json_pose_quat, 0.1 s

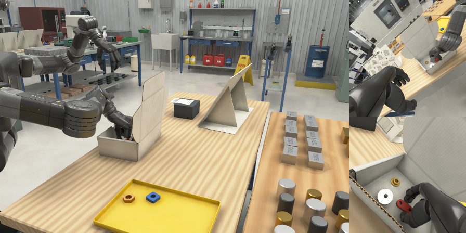R 484 -91 19, 0 0 -100, 90 -43 0, 32, tips 15 23 124, 24 71 125, 7 71 126, -10 41 59, -22 40 54. L 451 186 282, 0 0 -100, -75 66 0, 50, tips 14 -14 124, 21 -79 125, 4 -79 125, -12 -80 121, -27 -82 109. Base. Camera 347 -1157 538, 29 89 -36, 95 -31 1
{"right": {"position": [0.484, -0.091, 0.019], "rotation": [0.001, -0.847, -0.532, 0.001], "gripper": 0.032, "thumb": [0.015, 0.023, 0.124], "index": [0.024, 0.071, 0.125], "middle": [0.007, 0.071, 0.126], "ring": [-0.010, 0.041, 0.059], "little": [-0.022, 0.040, 0.054]}, "left": {"position": [0.451, 0.186, 0.282], "rotation": [0.001, -0.411, 0.912, -0.001], "gripper": 0.050, "thumb": [0.014, -0.014, 0.124], "index": [0.021, -0.079, 0.125], "middle": [0.004, -0.079, 0.125], "ring": [-0.012, -0.080, 0.121], "little": [-0.027, -0.082, 0.109]}, "base": [0.000, 0.000, 0.000]}

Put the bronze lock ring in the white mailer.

{"right": {"position": [0.484, -0.091, 0.023], "gripper": 0.033, "thumb": [0.015, 0.022, 0.124], "middle": [0.007, 0.071, 0.125], "ring": [-0.010, 0.041, 0.064], "little": [-0.021, 0.040, 0.055]}, "left": {"thumb": [0.015, -0.014, 0.124]}}
